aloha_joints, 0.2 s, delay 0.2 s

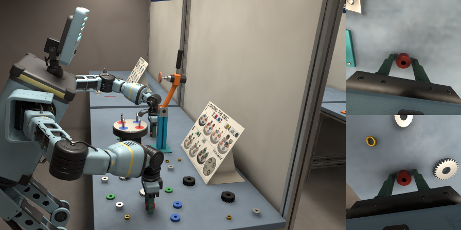R joints 109 72 -97 102 -96 76 -149, 465 -434 12, 0 0 -100, 1 100 0, 50. L joints 116 32 -103 66 -86 76 -146, 628 259 19, 0 0 -100, 0 100 0, 51. Torso joints 390. Base. Camera 247 -1392 719, 27 91 -32, 96 -27 6
[2.018, 0.555, -1.802, 1.160, -1.505, 1.322, -2.543, 0.46, 1.910, 1.263, -1.687, 1.782, -1.673, 1.325, -2.599, 0.46, 0.390, 0.000, 0.000, 0.000]

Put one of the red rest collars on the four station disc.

[2.018, 0.554, -1.802, 1.160, -1.504, 1.322, -2.543, 0.46, 1.912, 1.267, -1.685, 1.788, -1.672, 1.329, -2.597, 0.46, 0.390, 0.000, 0.000, 0.000]
